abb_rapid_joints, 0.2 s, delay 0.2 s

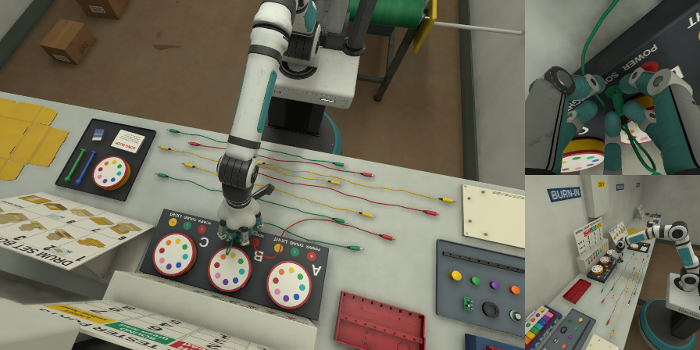R joints 4 25 95 2 40 -2, 688 -24 67, 34 -2 -94, 94 -4 34, 27, tips 0 -26 147, 24 -8 147, 11 16 143, -11 16 143, -24 -8 147. Torso joints 496. Base. Camera 808 116 819, -37 -15 -92, -24 97 -6
MoveAbsJ [4.1,25.0,95.4,1.8,40.0,-2.4], vmax, fine, tool0;
g_MoveTo 26.7;
Set_thumb [0.0,-25.6,146.7];
Set_index [24.0,-7.9,146.7];
Set_middle [11.4,15.6,143.0];
Set_ring [-11.0,15.8,142.6];
Set_little [-23.9,-7.6,146.7];
Set_torso [496.0];
Set_base [0.0,0.0,0.0];

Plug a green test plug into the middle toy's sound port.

MoveAbsJ [4.1,28.9,87.7,1.4,47.4,-1.1], vmax, fine, tool0;
g_MoveTo 35.4;
Set_index [24.8,-8.2,146.8];
Set_middle [2.4,25.6,143.1];
Set_ring [-3.1,26.1,143.7];
Set_little [-24.6,-8.0,146.7];
Set_base [-0.2,0.0,0.0];
